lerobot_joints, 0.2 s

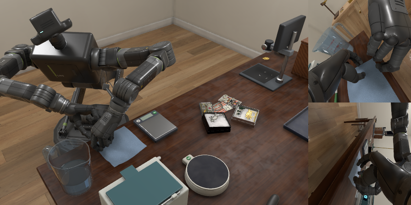R joints 128 -5 -89 68 -54 41 87, 586 277 37, 49 54 -68, -74 68 0, 37, tips 15 20 124, 24 72 125, 6 73 125, -10 40 66, -22 39 59. L joints -17 119 50 90 124 -56 -24, 634 328 28, 0 0 -100, -75 66 0, 27, tips 15 -26 125, 24 -68 125, 6 -68 125, -10 -40 66, -21 -39 59. Torso joints 23. Camera 1295 601 750, -78 -11 -61, -12 99 -1
{"right_j1.pos": 128.3, "right_j2.pos": -4.7, "right_j3.pos": -89.3, "right_j4.pos": 67.6, "right_j5.pos": -53.9, "right_j6.pos": 41.3, "right_j7.pos": 87.0, "right_grip.pos": 39, "right_thumb_x.pos": 15.1, "right_thumb_y.pos": 20.4, "right_thumb_z.pos": 124.3, "right_index_x.pos": 23.6, "right_index_y.pos": 72.0, "right_index_z.pos": 125.4, "right_middle_x.pos": 6.2, "right_middle_y.pos": 72.7, "right_middle_z.pos": 125.2, "right_ring_x.pos": -10.2, "right_ring_y.pos": 40.5, "right_ring_z.pos": 66.0, "right_little_x.pos": -21.7, "right_little_y.pos": 39.4, "right_little_z.pos": 59.3, "left_j1.pos": -17.5, "left_j2.pos": 119.2, "left_j3.pos": 50.4, "left_j4.pos": 89.9, "left_j5.pos": 123.5, "left_j6.pos": -56.2, "left_j7.pos": -23.7, "left_grip.pos": 28, "left_thumb_x.pos": 15.3, "left_thumb_y.pos": -26.5, "left_thumb_z.pos": 124.5, "left_index_x.pos": 23.6, "left_index_y.pos": -67.9, "left_index_z.pos": 125.5, "left_middle_x.pos": 6.4, "left_middle_y.pos": -68.1, "left_middle_z.pos": 125.3, "left_ring_x.pos": -9.8, "left_ring_y.pos": -40.1, "left_ring_z.pos": 66.2, "left_little_x.pos": -21.4, "left_little_y.pos": -39.2, "left_little_z.pos": 59.3, "t1.pos": 23.3}

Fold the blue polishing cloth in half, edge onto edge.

{"right_j1.pos": 128.0, "right_j2.pos": -3.6, "right_j3.pos": -88.8, "right_j4.pos": 69.3, "right_j5.pos": -53.9, "right_j6.pos": 41.2, "right_j7.pos": 86.3, "right_grip.pos": 33, "right_thumb_x.pos": 15.1, "right_thumb_y.pos": 22.4, "right_thumb_z.pos": 124.3, "right_index_x.pos": 23.6, "right_index_y.pos": 71.0, "right_index_z.pos": 125.4, "right_middle_x.pos": 6.2, "right_middle_y.pos": 71.7, "right_middle_z.pos": 125.2, "right_ring_x.pos": -10.2, "right_ring_y.pos": 39.5, "right_ring_z.pos": 66.0, "right_little_x.pos": -21.1, "right_little_y.pos": 39.5, "right_little_z.pos": 58.8, "left_j1.pos": -17.8, "left_j2.pos": 118.6, "left_j3.pos": 49.8, "left_j4.pos": 91.6, "left_j5.pos": 122.8, "left_j6.pos": -54.9, "left_j7.pos": -22.9, "left_grip.pos": 28, "left_thumb_x.pos": 15.2, "left_thumb_y.pos": -26.2, "left_thumb_z.pos": 124.6, "left_index_x.pos": 23.8, "left_index_y.pos": -67.6, "left_index_z.pos": 125.8, "left_middle_x.pos": 6.4, "left_middle_y.pos": -68.3, "left_middle_z.pos": 125.4, "left_ring_x.pos": -9.8, "left_ring_y.pos": -40.1, "left_ring_z.pos": 66.2, "left_little_x.pos": -21.2, "left_little_y.pos": -39.2, "left_little_z.pos": 59.5, "t1.pos": 23.3}
